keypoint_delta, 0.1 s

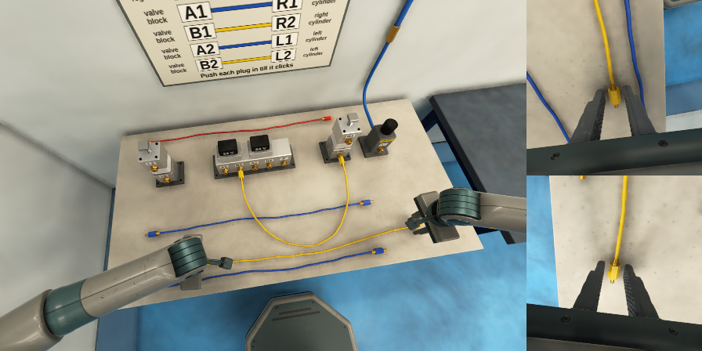R 484 774 153, 20 98 3, -17 1 98, 31. L -217 773 34, -20 98 -2, 7 0 -100, 31. Base. Camera 797, -1 92 40, 100 1 0

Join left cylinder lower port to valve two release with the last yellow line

R501506500499500500499500500 L499506499501502501502501501 B500500500
